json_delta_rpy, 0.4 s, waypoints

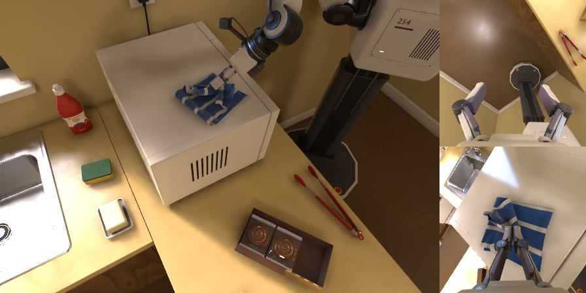R 509 -551 334, 16 -60 -78, -95 13 -30, 3. L 563 247 401, 0 0 -100, 0 -100 0, 96. Camera 1034 -419 844, -54 -12 -84, -27 96 4

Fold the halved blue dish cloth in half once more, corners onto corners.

{"right": {"position": {"x": -3.6, "y": 2.4, "z": -1.7}, "rotation": {"roll": 0.1, "pitch": 0.2, "yaw": -0.1}, "grip": 0.05}, "left": {"position": {"x": 0.4, "y": 0.1, "z": -0.3}, "rotation": {"roll": 0.0, "pitch": -0.1, "yaw": 0.0}}}
